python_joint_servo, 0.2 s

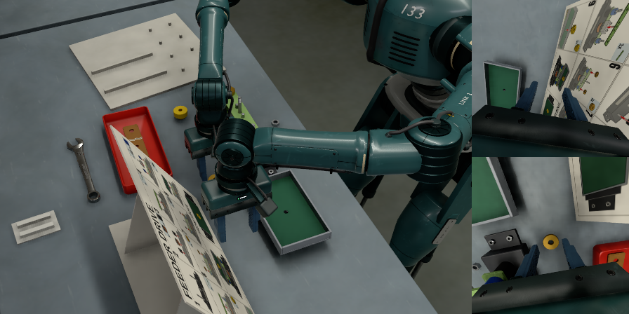R joints 89 15 -105 78 -87 75 -23, 501 -42 35, -1 1 -100, 100 -8 -1, 46. L joints 98 32 -98 67 -82 89 -60, 578 222 158, 0 -1 -100, 100 -8 0, 50. Torso joints 405. Base. Camera 933 973 1128, -31 -65 -69, -90 44 -2
right.servo_j([1.557, 0.269, -1.834, 1.369, -1.514, 1.304, -0.394])
right.gripper.move(0.046)
left.servo_j([1.718, 0.562, -1.716, 1.176, -1.424, 1.556, -1.043])
left.gripper.move(0.050)
torso.move(0.405)
base.move(0.000, 0.000, 0.000)

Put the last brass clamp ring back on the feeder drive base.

right.servo_j([1.536, 0.264, -1.843, 1.353, -1.527, 1.286, -0.400])
